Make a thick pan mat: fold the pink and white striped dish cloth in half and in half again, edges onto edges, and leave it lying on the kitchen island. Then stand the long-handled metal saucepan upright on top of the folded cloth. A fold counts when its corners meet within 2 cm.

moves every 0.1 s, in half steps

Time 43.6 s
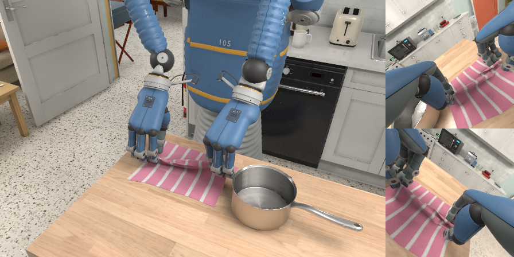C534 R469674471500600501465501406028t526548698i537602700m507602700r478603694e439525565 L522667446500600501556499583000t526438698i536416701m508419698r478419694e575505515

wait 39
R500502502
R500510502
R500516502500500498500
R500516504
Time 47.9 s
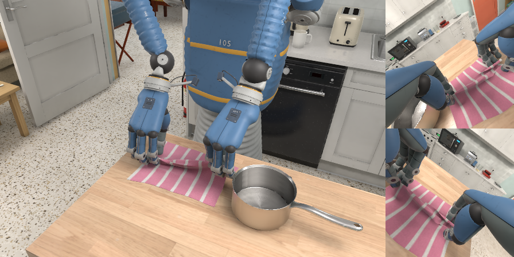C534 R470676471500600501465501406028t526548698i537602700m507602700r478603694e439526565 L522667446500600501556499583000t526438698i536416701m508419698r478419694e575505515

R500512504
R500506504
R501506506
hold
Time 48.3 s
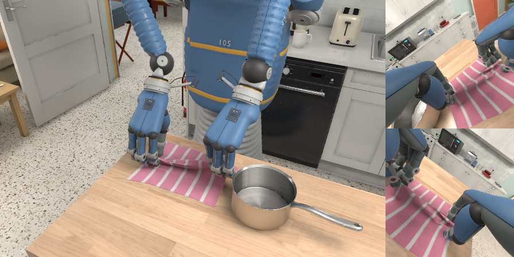C534 R470676471501600500465501406028t526548698i537601700m507602700r478603694e438527564 L522667446500600501556499583000t526438698i536416701m508419698r478419694e575505515

R500504504i500501500
hold
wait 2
R501504506i500502501
Rm499501500
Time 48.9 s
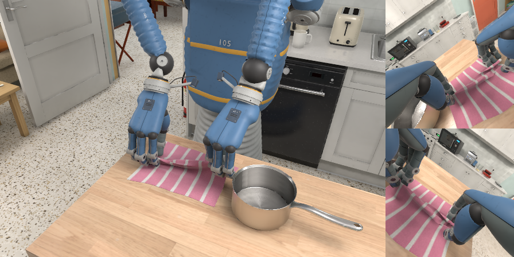C534 R470676471501600501465501406028t526548698i537601699m507602699r478603694e438527564 L522667446500600501556499583000t526438698i536416701m508419698r478419694e575505514

Rt501500500
Rt501494500i500508500m500506500r500506500
Rt501483500i500519500m500514500r500514500
Rt501472499i500523500m501519500r500515500
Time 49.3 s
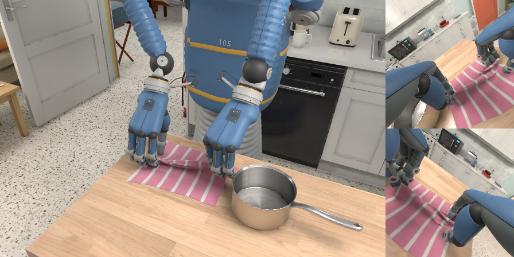C534 R470677471501600500465501406049t527537698i537612699m507612699r478613694e438527564 L522667446500600501556499583000t526438698i536416701m508419698r478419694e575505514

R500502504t500466498i500530499m501524500r500516500
Rt500481499i501528498m501523499r500515500
Rt499497500i501521498m500518499
R500502504t499506501i500501500m500512500
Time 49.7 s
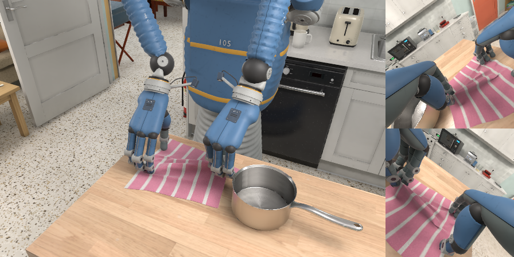C534 R470677471500600500465500406100t527515697i537644697m508637698r478630694e438528564 L522667446500600501556499583000t526438698i536416701m508419698r478419694e575505514

Rt500504501i500495502m499509501
R500502504t501513500i499487502m499497501
R500504504t501525498i499483501m500489501
Rt502532496i500480500m500486500
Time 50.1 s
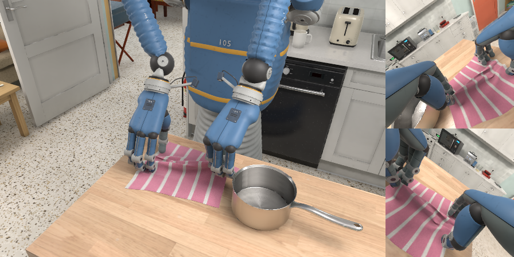C534 R470677471500600500465500406069t527535697i536628700m507633699r478630694e438528564 L522667446500600501556499583000t526438698i536416701m508419698r478419694e575505514

Rt501524496i500483499m500487499r500496500
R501504508t499479502i500506500m500500501r500501500
R501504508i500513500r500501500
Ri501515501
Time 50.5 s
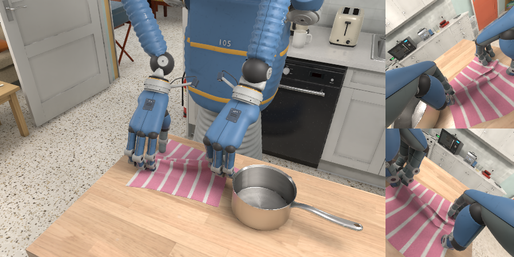C534 R470677471501600500465500406079t527524698i537629699m507628699r478630694e437528564 L522667446500600501556499583000t526438698i536416701m508419698r478419694e575505514

Rt500490500i501509500
Rt500495500m500503500
Rt500498500i500503500m500504501
Rt500501500i500500501
hold
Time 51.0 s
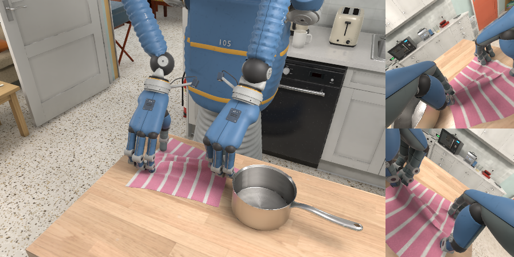C534 R470677471500600500465500406088t527518698i537634699m507629699r478630694e438528564 L522667446500600501556499583000t526438698i536416701m508419698r478419694e575505514

Ri500498500
Rm499502501
Ri500497500
hold
Ri500498500
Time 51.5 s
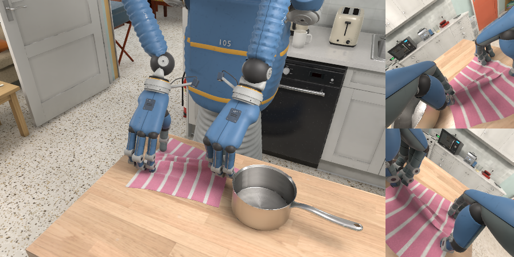C534 R470676471500600500465500406085t527519698i537631700m507630699r478630694e438528564 L522667446500600501556499583000t526438698i536416701m508419698r478419694e575505514

Ri500498500m500502501
hold
Ri499498500
hold
hold
Ri500499500
hold
hold
hold
Ri501499500
hold
hold
Rm500502501
hold
Ri500500499
hold
Ri500501500
hold
hold
hold
hold
hold
hold
hold
hold
Rm501502501
hold
Rm500502501
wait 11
Rm499502501
hold
hold
hold
hold
hold
hold
hold
hold
hold
Rm500501501
hold
hold
hold
hold
Rm501502501
hold
hold
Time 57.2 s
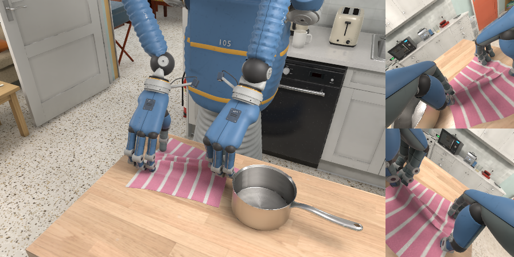C534 R469676471500600500465500406085t527519698i537630700m508630700r478630694e438528564 L522667446500600501556499583000t525438698i536416701m508419698r478419694e575505514

Rm500502501
hold
Rt500501500i500499500m499501500r500499500
R501494506t500510500i500491500m499491500r500491500
R501476506t500512500i500488500m500488500r500488500
R501464506t500511500i500488500m500488500r500488500
R500458504t500509500i500488500m500488500r500488500
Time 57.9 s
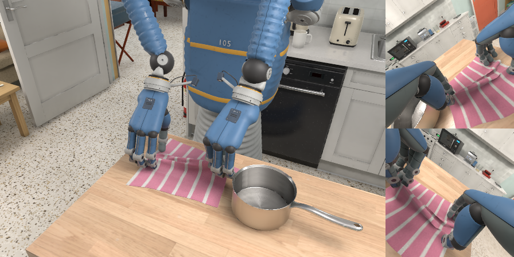C534 R470675471501600500465501406062t527531698i537618700m507619699r478618694e438526565 L522667446500600501556499583000t525438698i536416701m508419698r478419694e575505515

R501468506t500508500i500489500m500488500r500488500
R503482508t500509500i500488500m500488500r500488500
Rt500509500i500488500m500488500r500489500
Rt500510500i500495500m500495500r500494500
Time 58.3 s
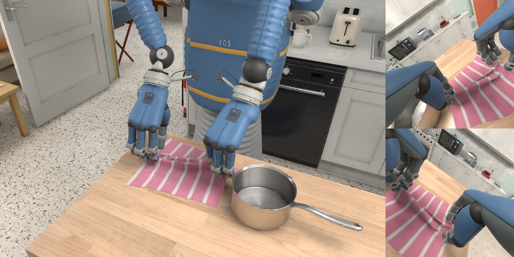C534 R470671472501600501465501406040t527540698i537605700m507605700r478605694e439523567 L522667446500600501556499583000t525438698i536416701m508419698r478419694e575505515

Rt500510500i500495500m500495500r500496500
Rt500505499i500495499m500497499
Rt501515496i499488497m500493498
Rt500502500i500499500m500499500
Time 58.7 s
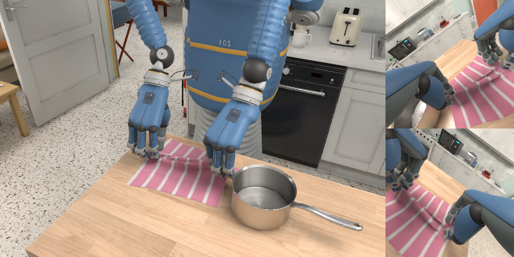C534 R470671472501600501465501406017t527553697i537594698m507597699r478599694e439523567 L522667446500600501556499583000t525438698i536416701m508419698r478419694e575505515

R500498504t500509498i500497499m500498500
R500500504t499495502i500506502m500503501
hold
R500502504
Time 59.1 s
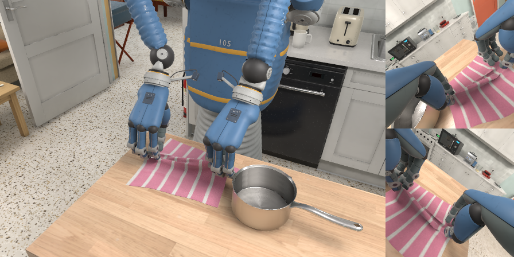C534 R470671472501600501465501406018t527554697i537597700m507598699r478599694e439523567 L522667446500600501556499583000t525438698i536416701m508419698r478419694e575505515

hold
R500502502
R498502502
R498504502
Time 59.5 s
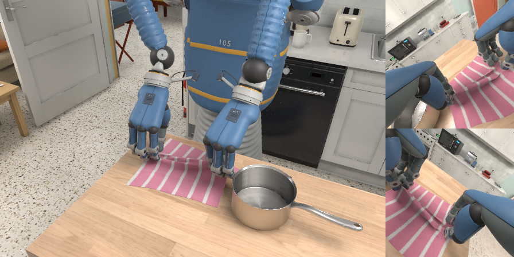C534 R470672472501600501465501406020t526552698i537598700m507599699r478599694e439523566 L522667446500600501556499583000t525438698i536416701m508419698r478419694e575505515

hold
hold
R500498504
hold
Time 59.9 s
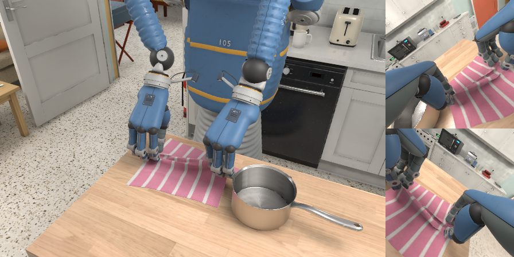C534 R470672472501600501465501406020t526552698i537598700m507599699r478599694e439524566 L522667446500600501556499583000t525438698i537416701m508419698r478419694e575505515

hold
hold
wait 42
R501492506
R501486508
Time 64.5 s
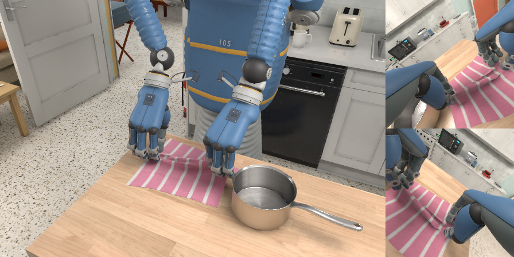C534 R470672472501600501465501406020t526552698i537598700m507599699r478599694e439524566 L522667446500600501556499583000t525438698i536416701m508419698r478419694e575505515

R504486516498500502500
R506492521
R508504521
R506512515
